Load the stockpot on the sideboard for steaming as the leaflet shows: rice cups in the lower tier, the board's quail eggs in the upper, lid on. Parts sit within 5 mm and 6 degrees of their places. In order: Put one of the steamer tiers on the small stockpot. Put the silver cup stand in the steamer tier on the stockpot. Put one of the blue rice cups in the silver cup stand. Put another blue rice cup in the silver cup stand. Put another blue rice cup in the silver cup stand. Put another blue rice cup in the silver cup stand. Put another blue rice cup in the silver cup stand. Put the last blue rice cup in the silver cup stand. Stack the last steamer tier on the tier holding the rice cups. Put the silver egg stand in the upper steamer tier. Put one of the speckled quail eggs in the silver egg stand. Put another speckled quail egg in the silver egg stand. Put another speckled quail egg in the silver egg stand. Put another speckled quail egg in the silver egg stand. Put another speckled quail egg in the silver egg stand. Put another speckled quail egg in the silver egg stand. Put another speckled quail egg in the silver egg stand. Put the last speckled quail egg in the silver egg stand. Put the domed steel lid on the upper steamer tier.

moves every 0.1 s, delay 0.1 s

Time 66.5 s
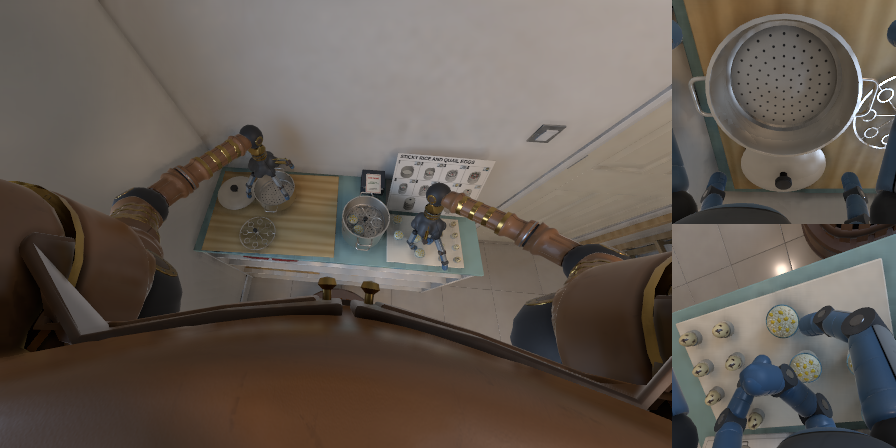C567 R595737328508594466464534587096t500359658i534500679m500474613r465500679e646626276 L423727402500600499567500426195t500624669i623500670m500376670r376500670e376628313

hold
hold
hold
R501508495
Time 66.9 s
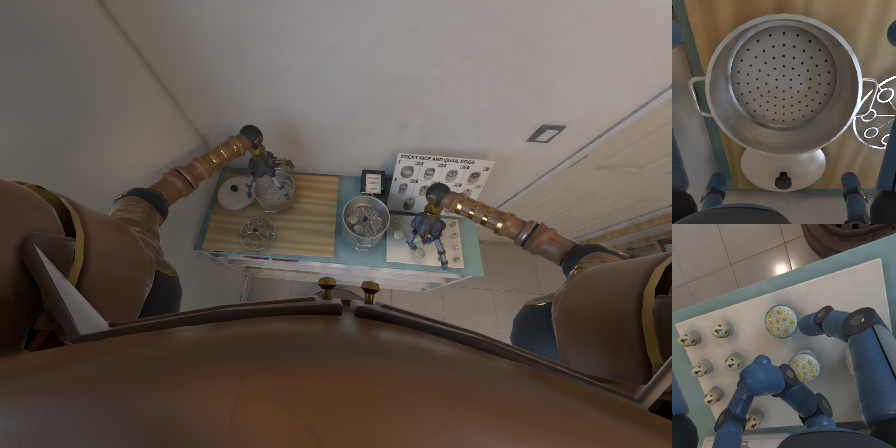C567 R595737328508594466464534587096t500359658i534500679m500474613r465500679e646626276 L423727402500600499567500426195t500624669i623500670m500376670r376500670e376628313

R502517491
R503524488
R504526488
R504520490
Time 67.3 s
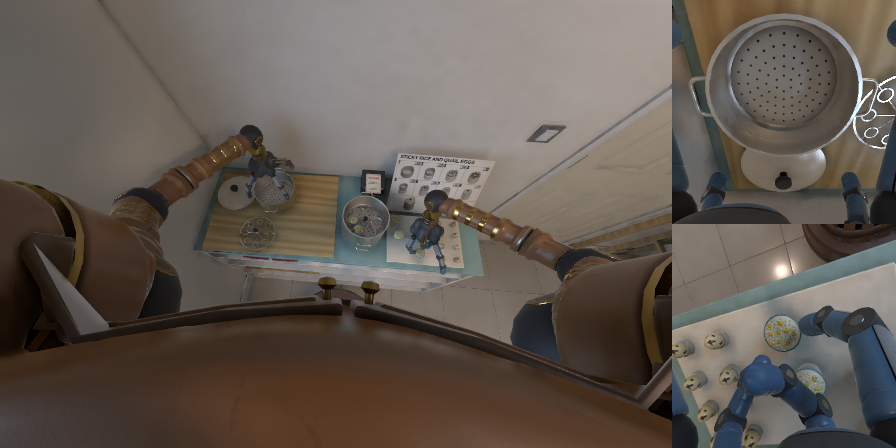C567 R596745324508594466464534587096t500359658i534500679m500474613r465500679e645629274 L423727402500600499567500426195t500624669i623500670m500376670r376500670e376628313

R502513493
R501506496
hold
hold
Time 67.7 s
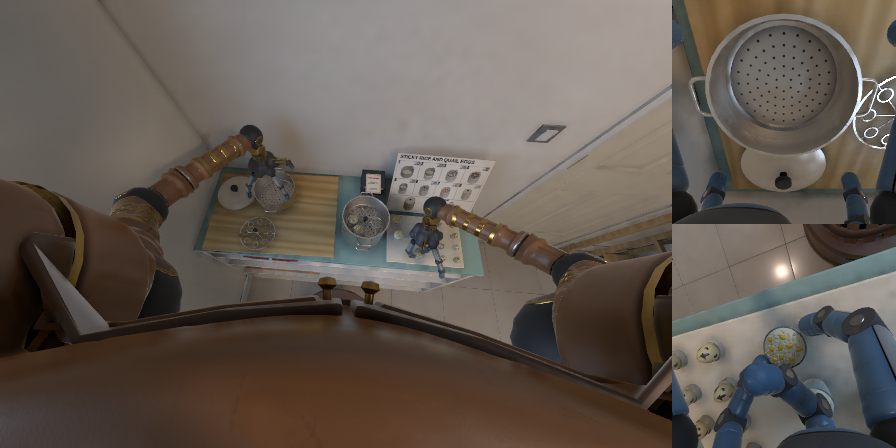C567 R597751322508594466464534587096t500359658i534500679m500474613r465500679e644631272 L423727402500600499567500426195t500624669i623500670m500376670r376500670e376628313

Ri495500500r505500500
hold
Ri496500500
Ri496500500r504500500
Ri494500499r506500499
Ri492499498r508500499
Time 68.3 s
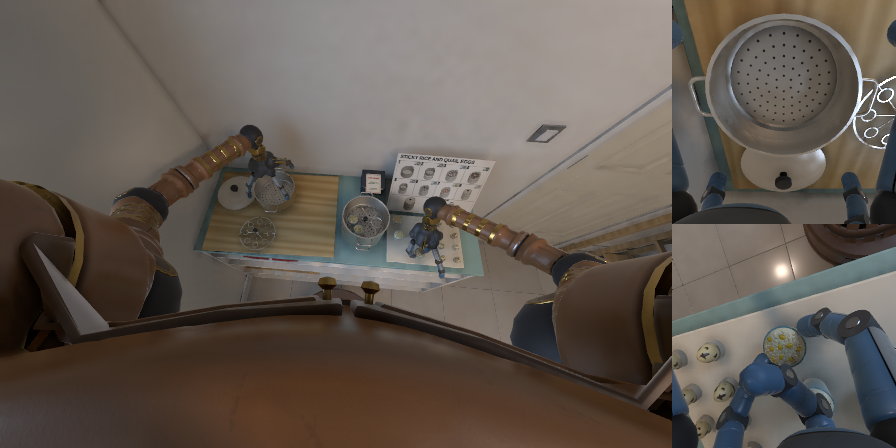C567 R597750322508594466464534587096t500359658i532500680m500474613r468500680e644631272 L423727402500600499567500426195t500624669i623500670m500376670r376500670e376628313

Ri491499497r509500498
Ri490499496r510500497
Ri489500495r511500495
hold
R500500499
hold
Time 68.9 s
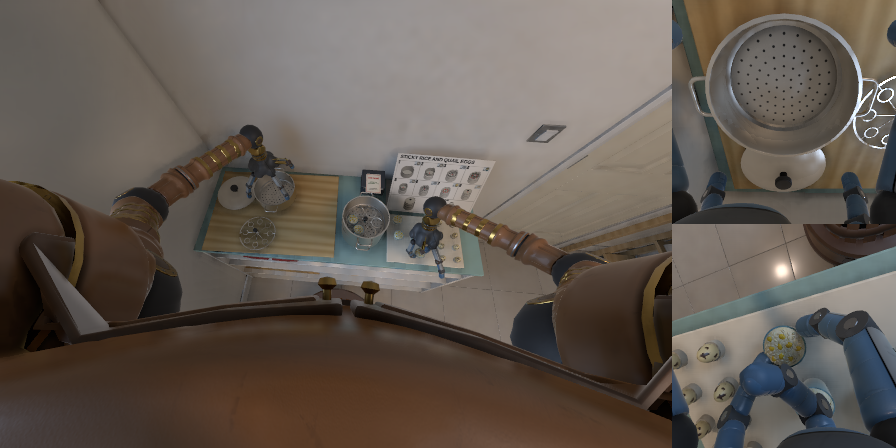C567 R597750322508594466464534587096t500359658i531499680m500474613r470500680e644631272 L423727402500600499567500426195t500624669i623500670m500376670r376500670e376628313

R500499499
R500497499
R500493499
R500484499e506491503
R499474500
R497462500
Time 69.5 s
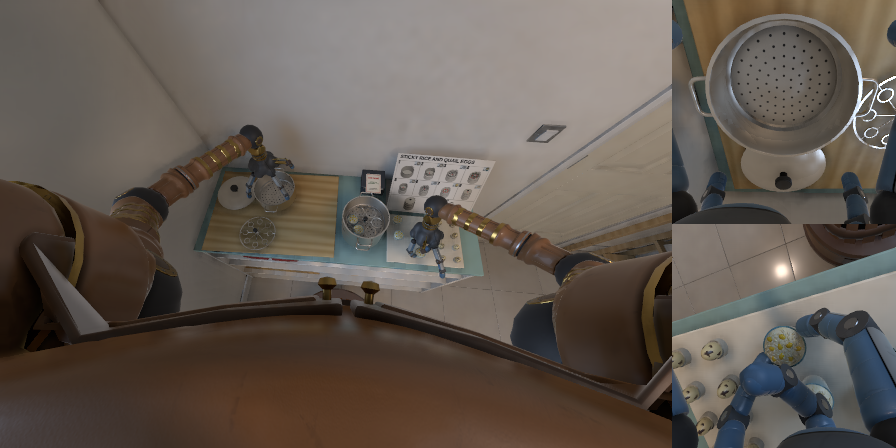C567 R597746322508594467464534587096t500359658i531500680m500474613r469500680e646628272 L423727402500600499567500426195t500624669i623500670m500376670r376500670e376628313

R494453501
R490449502499499500500
R485450503499498500500
R478454506500498500500e502486518
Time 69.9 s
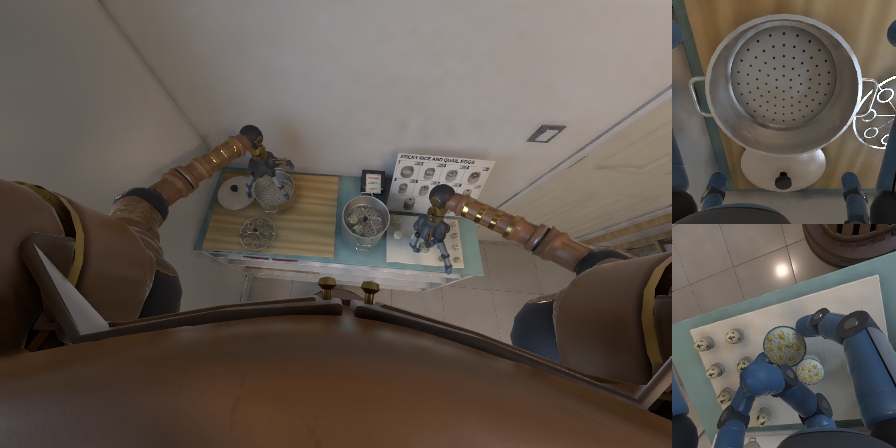C567 R595728323508594467464534587096t500359658i531500680m500474613r469500680e651622272 L423727402500600499567500426195t500624669i623500670m500376670r376500670e376628313

R471458509500497501500
R463466511499496501500
R457475513499495500500
R452485514499495500500
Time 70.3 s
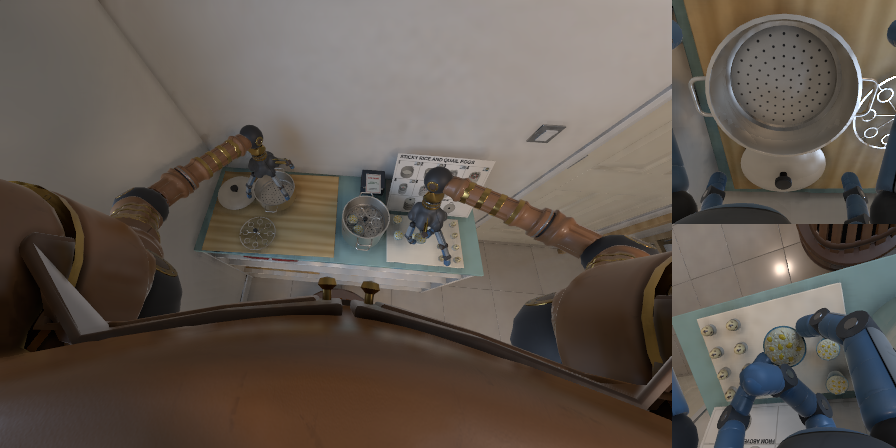C567 R580709328510594468459533585096t500359658i531500680m500474613r469500680e647619284 L423728402500600499567500426195t500624669i623500670m500376670r376500670e376628313

R450493515500495500500e469509542
R449498515501495500500e466509541
R450499515501495501500e464509538
R451501514500495501500e462509535
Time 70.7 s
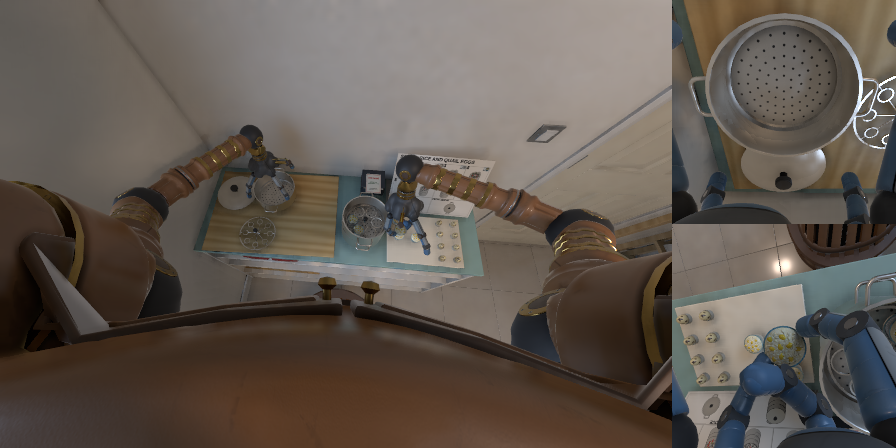C567 R559706335513594469452533581096t500359658i531500680m500474613r469500680e633622301 L423727402500600499567500426195t500624669i623500670m500376670r376500670e376628313

R454503513501495501500e462508532
R465505510501496501500e470506523
R478507506501498501500e479504514
R490505502
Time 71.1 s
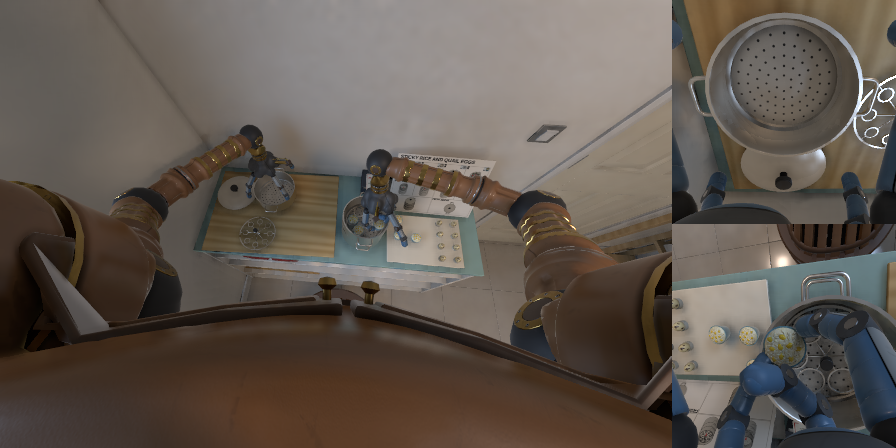C567 R541708340514594469447534578096t500359658i531500680m500474613r469500680e621625311 L423727402500600499567499426195t500624669i623500670m500376670r376500670e377628313

hold
hold
hold
hold
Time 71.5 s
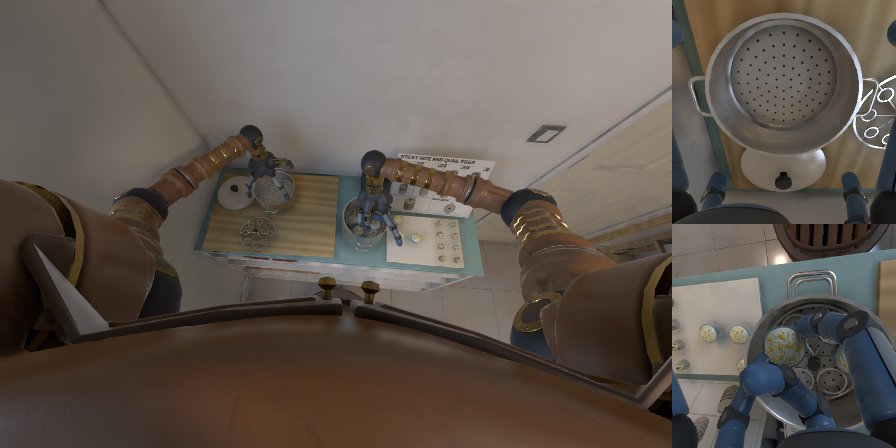C567 R539709341514594470447533578096t500359658i531500680m500474613r469500680e620626311 L423727402500600499567500426195t500624669i623500670m500376670r376500670e376628313

hold
hold
R501499499
R502499499
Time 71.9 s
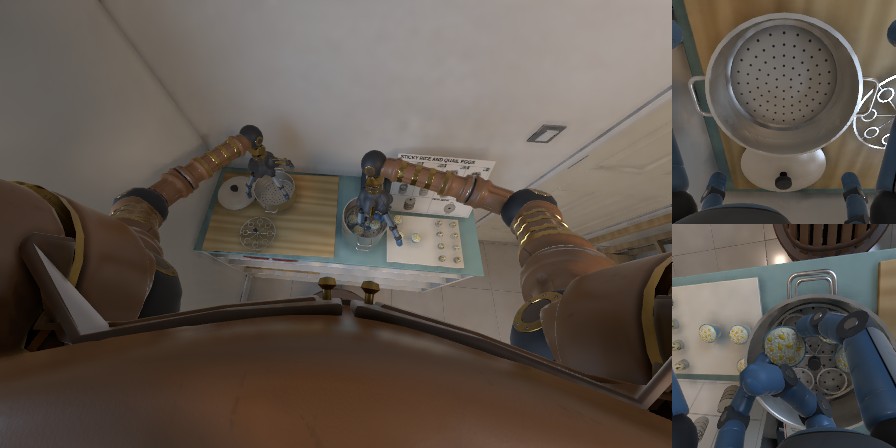C567 R539709341514594470447533578096t500359658i531500680m500474613r469500680e620625311 L423728402500600499567499426195t500624669i623500670m500376670r376500670e377628313

hold
hold
hold
R500509499
R500521500
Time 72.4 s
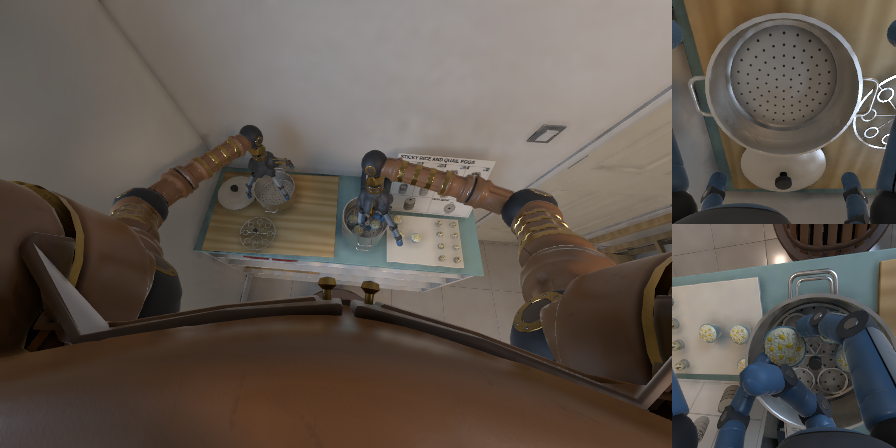C567 R539709341513594470447532578096t500359658i531500680m500474613r469500680e620626311 L423728402500600499567500426195t500624669i623500670m500376670r376500670e376628313

R500531500
R500536499
R501530498501499500500
R501521499
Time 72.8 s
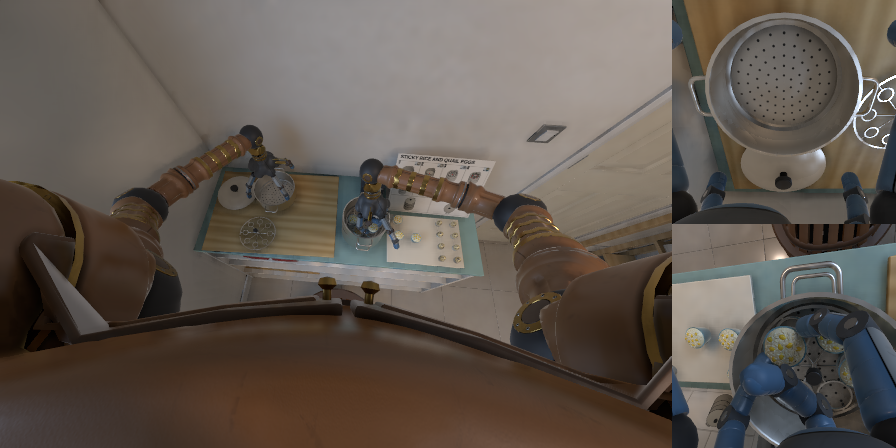C567 R539724341514594469447533578096t500359658i531500680m500474613r469500680e616631309 L423728402500600499567500426195t500624669i623500670m500376670r376500670e376628313

R500514500
R500510499
Re498499503
hold
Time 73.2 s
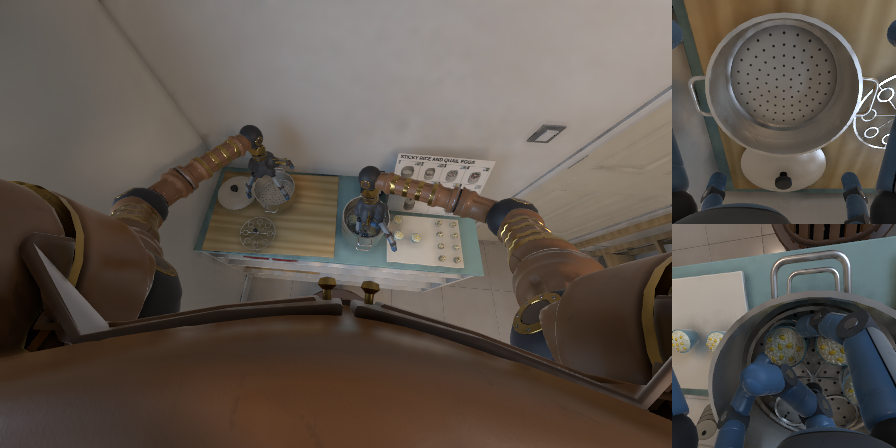C567 R539729341514594470446533578096t500359658i531500680m500474613r470500680e614632309 L423728402500600499567500426195t500624669i623500670m500376670r376500670e376628313

R501500499
hold
Ri504500500r497500500
Ri506500500r494500500
Ri507500500r492500500
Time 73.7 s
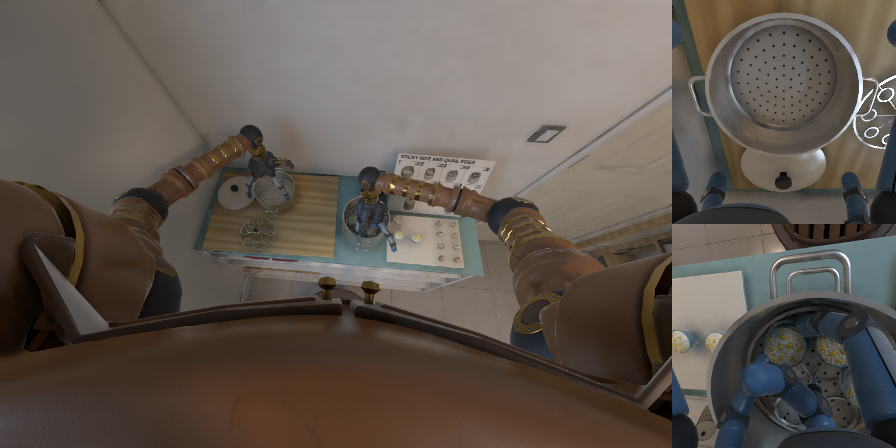C567 R539729341514594470446532578096t500359658i532499680m500474613r469500680e615632309 L423727402500600499567500426195t500624669i623500670m500376670r376500670e376628313

Ri504500500r495500500
Ri500501500r499500500
Ri497500500r503501500
hold
hold
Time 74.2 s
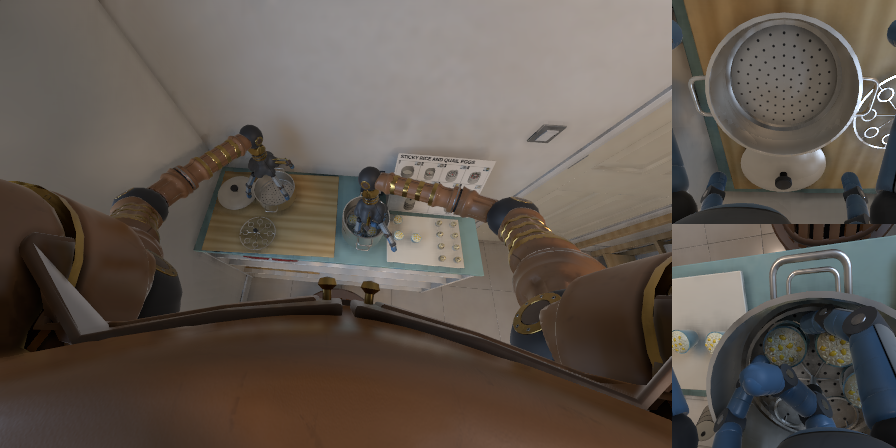C567 R539729341514594470446532578096t500359658i536500679m500474613r464500679e615632309 L423727402500600499567500426195t500624669i623500670m500376670r376500670e376628313

Rr500500499
hold
hold
R501488499i500500499
R502475499
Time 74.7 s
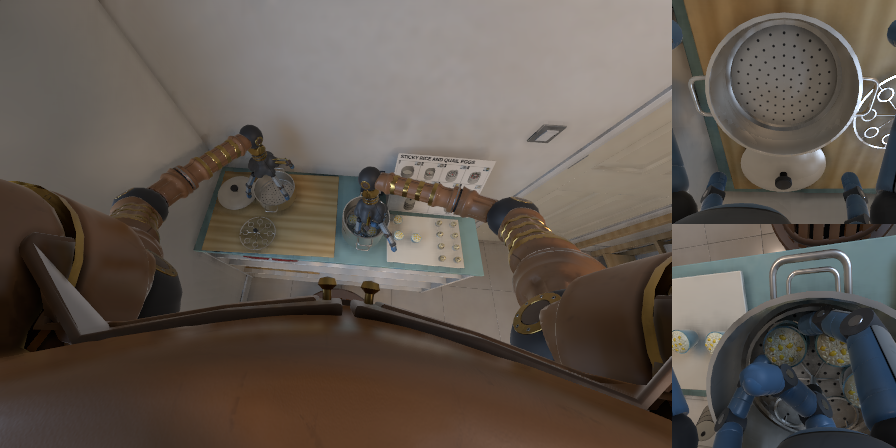C567 R539727341514594470446532578096t500359658i534500679m500474613r466500678e615632309 L423727402500600499567499426195t500624669i623500670m500376670r376500670e376628313

R508463499500498500500
R516459499499494500500
R531469499499489500500e523476503
R544484499499485499500e527474499
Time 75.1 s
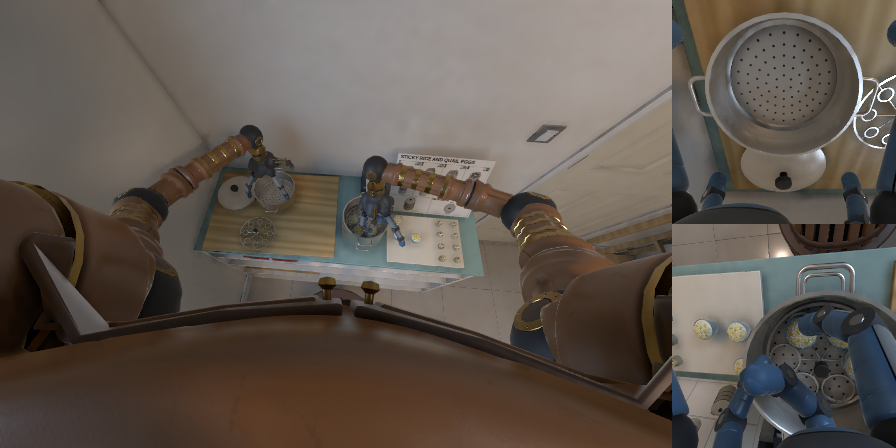C567 R546712342516595472439532573096t500359658i534500679m500474613r466500678e624624310 L423727402500600499567499426195t500624669i623500670m500376670r376500670e377628313

R551496500499483499500e528476494
R552502500499482500500
R552507500499482499500
R551512499499482499500
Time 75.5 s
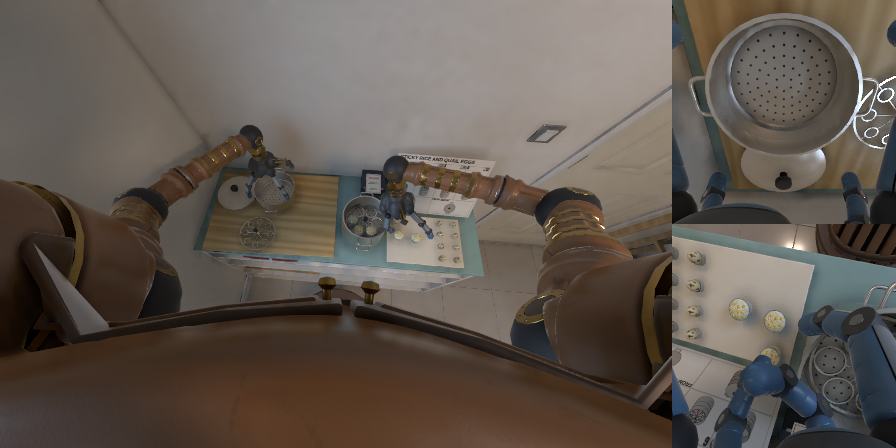C567 R568713342524594477422533554096t500359658i534500678m500474613r465500678e636614305 L423727402500600499567500426195t500624669i623500670m500376670r376500670e376628313

R547520499500483499500
R542527499500485499500e512491492
R533535500500489499500e503500496
R522541500500493499500e496510497
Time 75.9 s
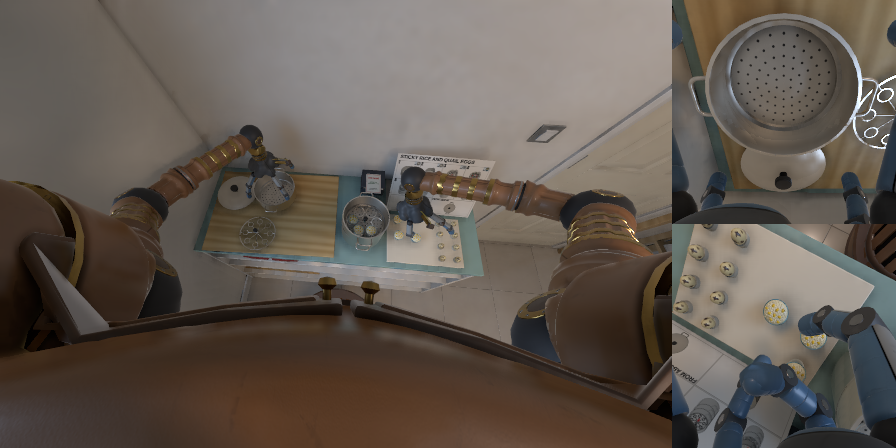C567 R587725343529594482413534535096t500359658i534500678m500474613r465500678e642611301 L423727402500600499567500426195t500624669i623500670m500376670r376500670e376628313

R510536499500496500500e492514499
R503526498
R500513498
hold
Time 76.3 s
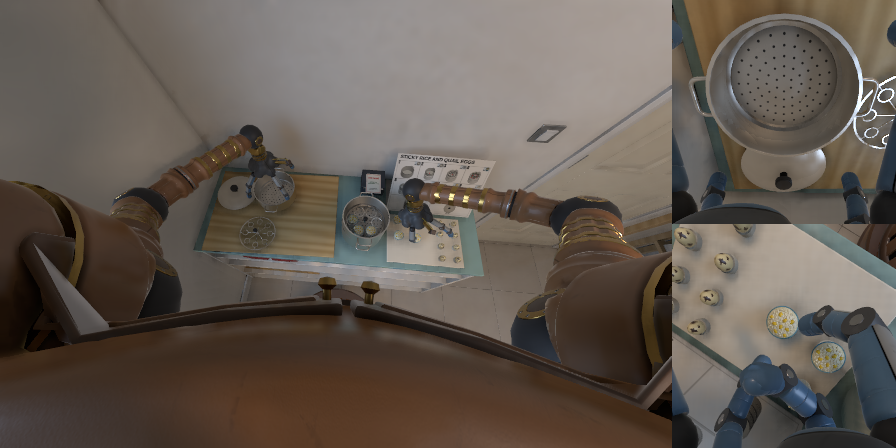C567 R590737343530594482411534531096t500359658i534500678m500474613r465500678e639616300 L423727402500600499567500426195t500624669i623500670m500376670r376500670e376628313

hold
R500499499501500500500
hold
R502504499
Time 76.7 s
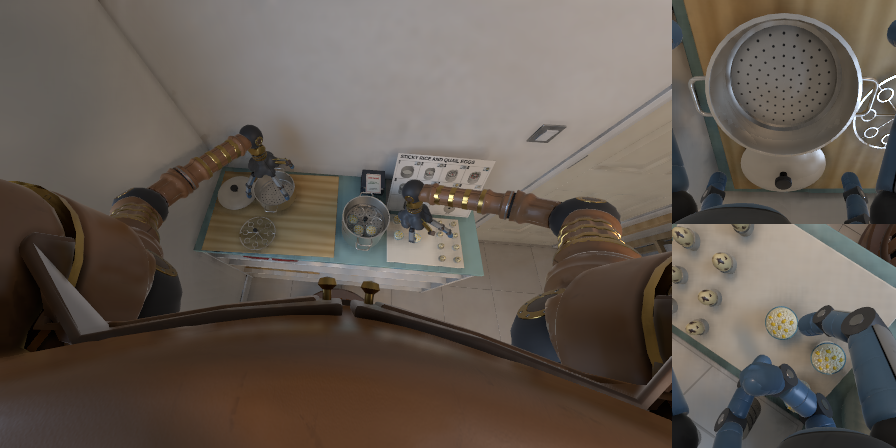C567 R590737343530594483411534531096t500359658i534500678m500474613r465500678e639616300 L423727402500600499567500426195t500624669i623500670m500376670r376500670e376628313

R505513497
R508521495
R511525495
R510523495
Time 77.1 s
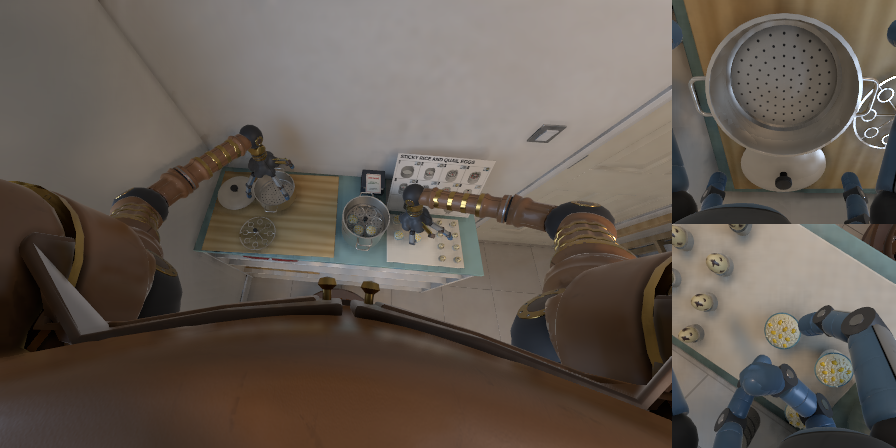C567 R592744342530594483411534531096t500359658i534500678m500474613r465500678e639618299 L423727402500600499567500426195t500624669i623500670m500376670r376500670e376628313

R508516496
R504509497
hold
R500500499
